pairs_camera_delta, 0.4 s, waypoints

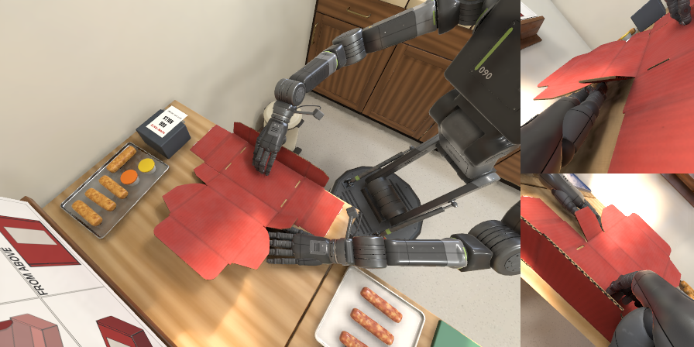R 39 -40 788, -10 63 77, -42 67 -61, 85, tips 15 -3 124, 21 97 125, 4 98 125, -12 98 121, -28 96 106. L 85 217 700, -41 39 82, 90 30 31, 30, tips 55 -104 74, 27 -144 96, 4 -153 102, -18 -145 98, -40 -123 85. Base. Camera 1539, -1 -48 -88

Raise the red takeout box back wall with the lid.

R: position x=+15 y=+6 z=+10 rotation rx=+1.8 ry=+1.1 rz=-1.6 grip=+1 thumb thumb_x=+0 thumb_y=+0 thumb_z=+0 index index_x=+0 index_y=+0 index_z=+0 middle middle_x=+1 middle_y=+0 middle_z=+1 ring ring_x=+0 ring_y=+0 ring_z=+0 little little_x=+0 little_y=+2 little_z=+0 | L: position x=+15 y=-1 z=-1 rotation rx=+0.1 ry=-0.6 rz=-0.2 grip=+2 thumb thumb_x=+2 thumb_y=+1 thumb_z=-1 index index_x=+1 index_y=-2 index_z=-3 middle middle_x=+0 middle_y=+0 middle_z=-1 ring ring_x=+0 ring_y=+0 ring_z=+0 little little_x=+0 little_y=+0 little_z=+0 | base forward=+13 left=+3 turn_left=-0.8
